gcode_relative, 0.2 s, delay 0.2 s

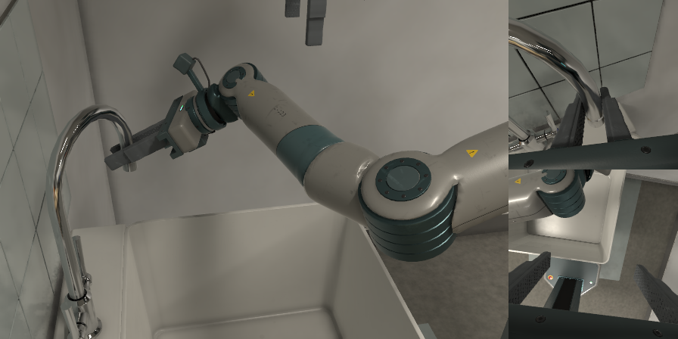R 501 -133 1298, 0 0 -100, 0 -100 0, 128. L 820 -122 1087, 83 -23 -50, -26 -97 0, 23. Camera 731 705 1577, -15 -83 -54, -98 18 0

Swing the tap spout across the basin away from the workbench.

T1 G91 G1 X1.0 Y-0.5 Z-0.1
T2 G91 G1 X1.0 Y-0.5 Z-0.2 A0.0 B0.0 C0.0 S16.9
